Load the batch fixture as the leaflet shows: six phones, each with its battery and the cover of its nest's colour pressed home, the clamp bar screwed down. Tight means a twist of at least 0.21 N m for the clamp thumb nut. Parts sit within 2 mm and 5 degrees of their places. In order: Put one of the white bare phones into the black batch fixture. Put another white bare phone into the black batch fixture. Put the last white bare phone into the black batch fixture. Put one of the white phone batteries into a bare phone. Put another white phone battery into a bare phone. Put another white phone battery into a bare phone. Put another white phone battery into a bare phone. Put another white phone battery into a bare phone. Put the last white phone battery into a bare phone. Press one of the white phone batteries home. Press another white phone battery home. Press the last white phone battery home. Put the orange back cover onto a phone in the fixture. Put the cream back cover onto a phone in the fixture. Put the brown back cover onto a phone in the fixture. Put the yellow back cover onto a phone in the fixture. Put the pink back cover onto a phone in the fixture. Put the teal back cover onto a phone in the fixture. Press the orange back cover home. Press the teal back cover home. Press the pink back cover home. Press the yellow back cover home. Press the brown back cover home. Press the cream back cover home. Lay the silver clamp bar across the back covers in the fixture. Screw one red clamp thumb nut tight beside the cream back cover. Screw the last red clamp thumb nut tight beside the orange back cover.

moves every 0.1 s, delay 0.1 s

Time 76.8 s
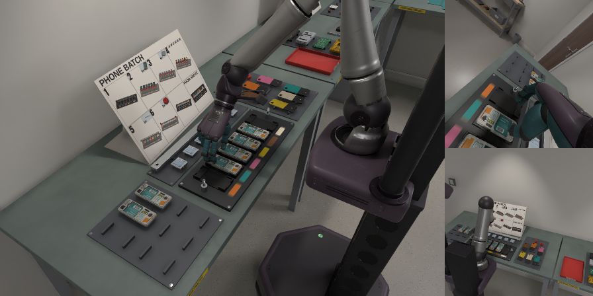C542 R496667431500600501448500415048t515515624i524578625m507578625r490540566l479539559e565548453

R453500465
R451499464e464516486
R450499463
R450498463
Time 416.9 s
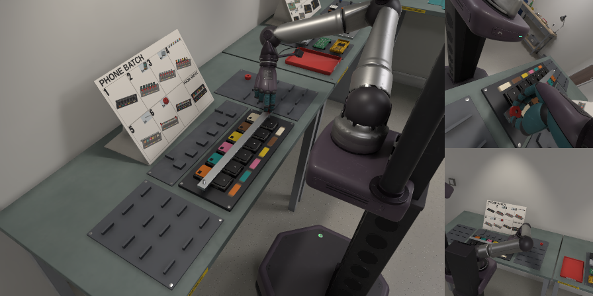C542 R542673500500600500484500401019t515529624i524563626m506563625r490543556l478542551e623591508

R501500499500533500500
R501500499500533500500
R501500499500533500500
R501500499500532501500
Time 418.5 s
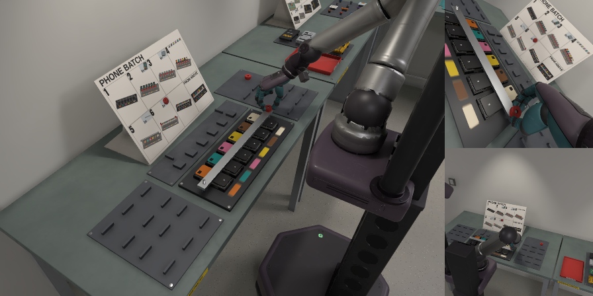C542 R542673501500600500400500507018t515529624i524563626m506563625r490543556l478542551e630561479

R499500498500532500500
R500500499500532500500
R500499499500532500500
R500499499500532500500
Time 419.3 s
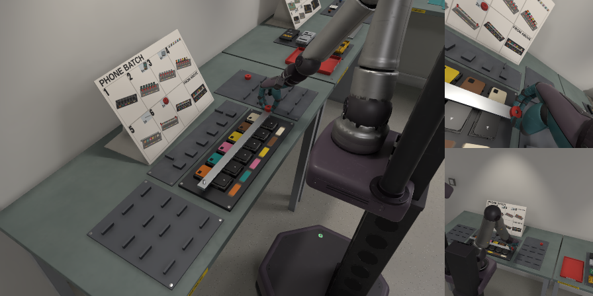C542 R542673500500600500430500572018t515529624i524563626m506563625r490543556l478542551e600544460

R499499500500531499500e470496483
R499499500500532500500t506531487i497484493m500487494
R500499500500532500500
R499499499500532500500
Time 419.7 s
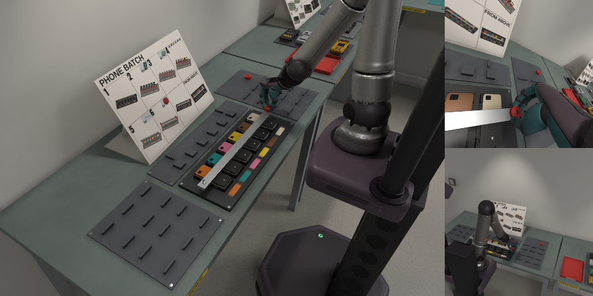C542 R542673500500600501460499592018t515529624i524562626m506563625r490543556l478542551e589543453

R499499499500532499500
R499499499499532499500
R499499499499532500500
R499499499499532500500
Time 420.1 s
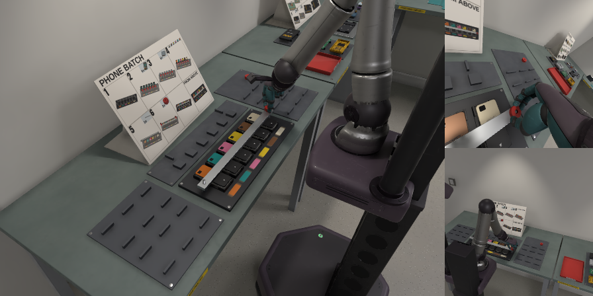C542 R542673500501600501496499600018t516529624i524563625m507563625r490543556l478542551e584544454

R499499499500532500500
R499500499500532500500
R500500500500532500500
R500500500499532500500
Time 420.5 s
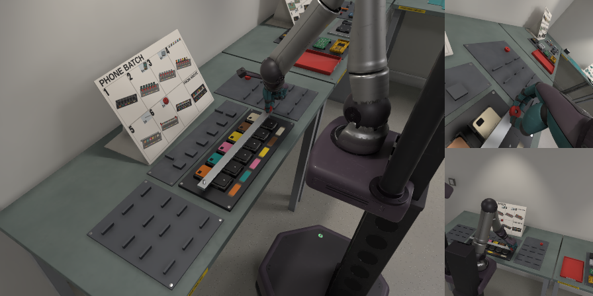C542 R542673500501600501532499595018t516530624i524563625m507563625r490543556l478542551e578546458

R500500500499532500500
R500500500499532500500
R500500500500532500500
R500499500500532500500
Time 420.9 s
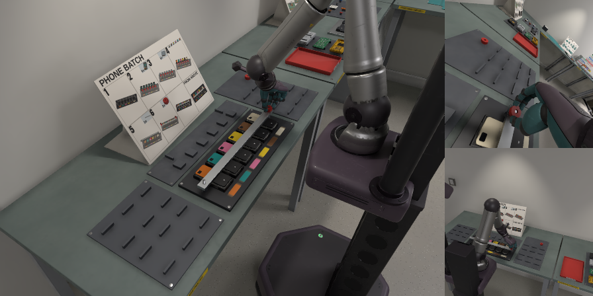C542 R542673500501600500564500577018t516530624i524563625m507563625r490543556l478542551e574549463

R500499500500532500500
R500499500500532501500
R500499501500531501500
R501499501500528500500
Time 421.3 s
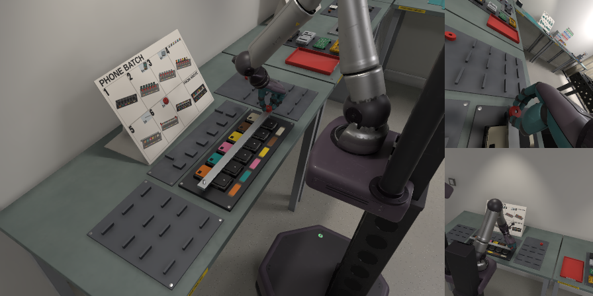C542 R542673500501600500587499548018t516530624i524563625m507563625r490543556l478542551e570552467

R501499501500524500500
R501499501500518500500
R501499501500512501500
hold
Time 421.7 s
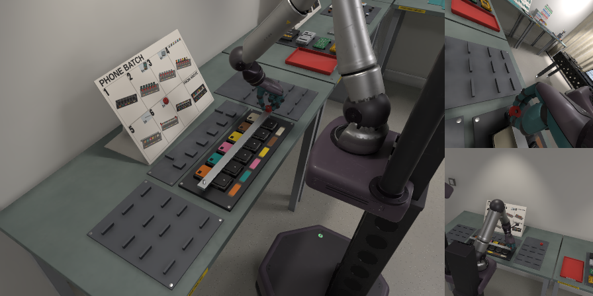C542 R542673500501600500598499521018t516530624i524563625m507563625r490543556l478542551e567554471

hold
R501499501500501500500
hold
hold
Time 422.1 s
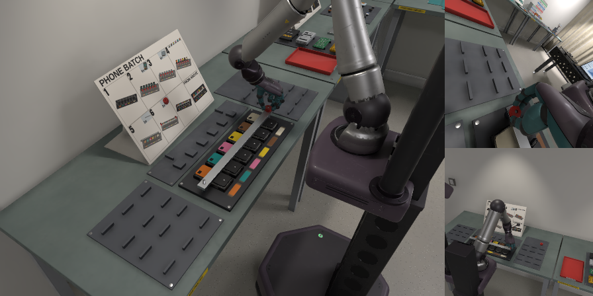C542 R542673500500600499599500516018t516530624i524563625m507563625r490543556l478542551e567554471

Rt504529489i497484495m499488495
Rt502514496i498492498m500494498
Rt500499500i500501500m501500500
R501499500t500498500i500502500m500502500
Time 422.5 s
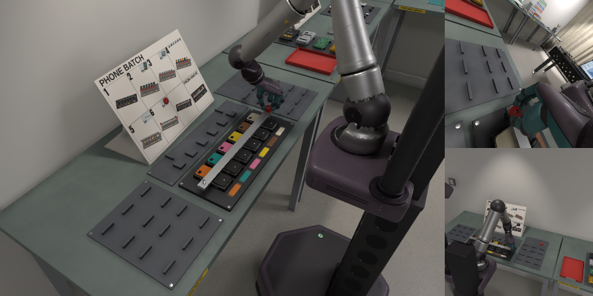C542 R542673500501600499599499515019t516529624i524563625m506563625r490543556l478542551e567555471

Rt500496500i500504500m500504500
Rt500490500i500511500m500512500r500498502l500499502
Rt500485500i500514500m500517500r500499504l501498503
Rt500490500m500511500r500497504l501498506
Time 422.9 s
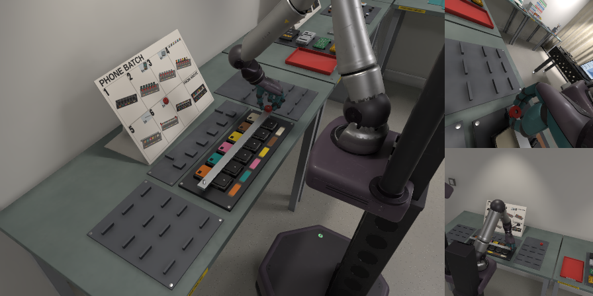C542 R542673500501600499599500515030t516524625i524569626m507569625r490543556l478542551e567554471

Ri499504500r500499506
Ri499501500r500500504l500500503
Rr500500504l500500502
Rt499501500l500500502
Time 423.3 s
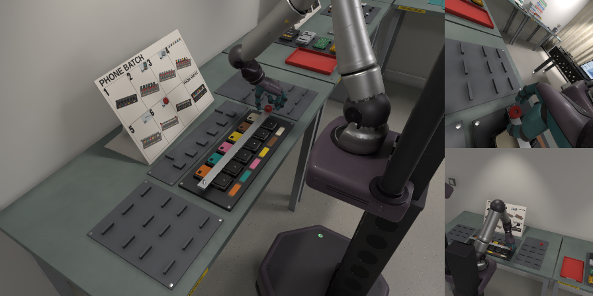C542 R542673500500600499599500515051t516514625i524579626m507580625r490541563l479540557e567554471

Rr500500502
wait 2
R501499500500495500500
R501499500500489500500
R501499500500481500500l500499500
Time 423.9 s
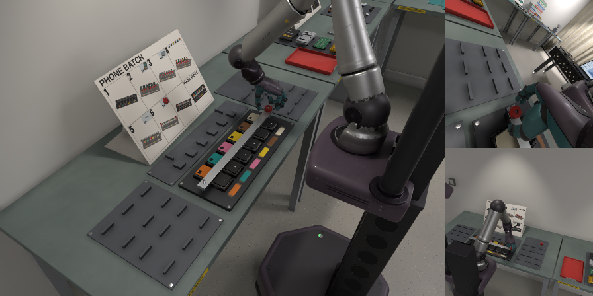C542 R542673500501600499599500516050t515515625i524579626m507580625r490541566l479540559e567554471

R501498500500474500500
R501498500500467500500
R501498499500460500500
R501498499500456500500
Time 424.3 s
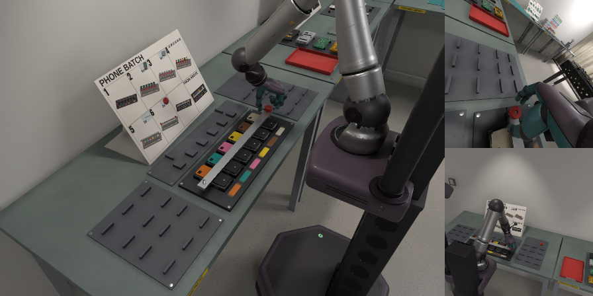C542 R542672500501600499591500541050t515515625i524579626m507580625r490541566l479539559e569552468

R501498499500455500500
R501499499500455501500
R501499499500454501500
R501500500500454501500
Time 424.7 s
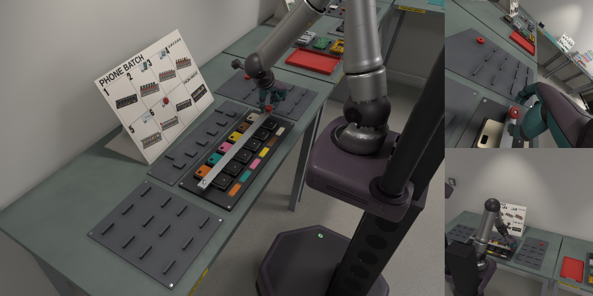C542 R542672500501600499560500580050t515515625i524579626m507580625r490541566l479539559e575548462

R501500500501454500500
R501500500501455500500
R501499499500454500500
R501499499500454500500
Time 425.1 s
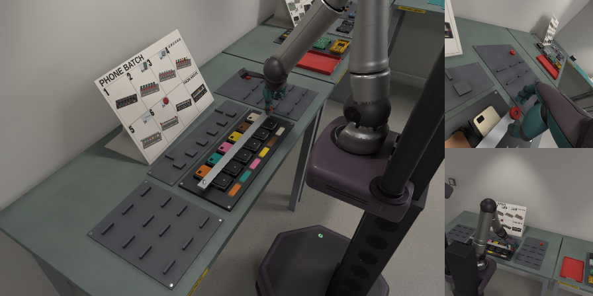C542 R542672501501600500512500599050t515515625i524579626m507580625r490541566l479539559e582544456

R502499499500455500500e524495493
R502499499500458501500
R502500499500461501500
R502500499499464500500e534503517
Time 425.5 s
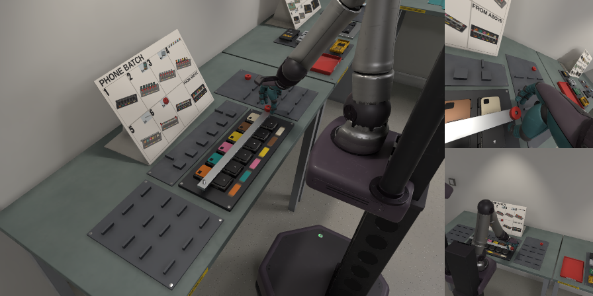C542 R542672500501600501461500592050t515515625i524579626m507580625r490541566l479539559e589543452

R501500499499466500500
R501499500500467500500
R500499501500465501500
R500499501500461501500
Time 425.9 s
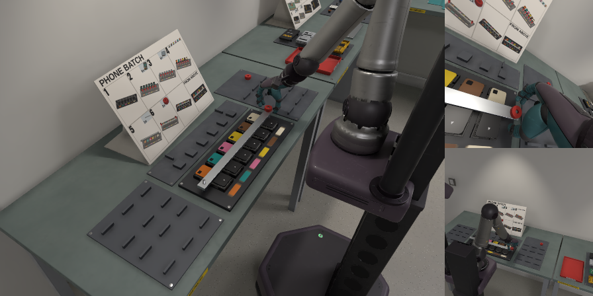C542 R542672500501600500428501570050t515515625i524579626m507580625r490541566l479539559e600544459

R500498501500457501500
R500498502500455501500
R501498502500454502500
R501499502500454501500
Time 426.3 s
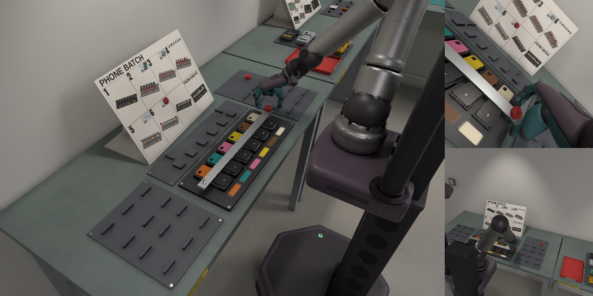C542 R542672500501600500405501530050t515515625i524579626m507580625r490541566l479539559e621554472

R501499501500454501500
R500500500500454501500
R500500500500454500500
R500500500500454500500
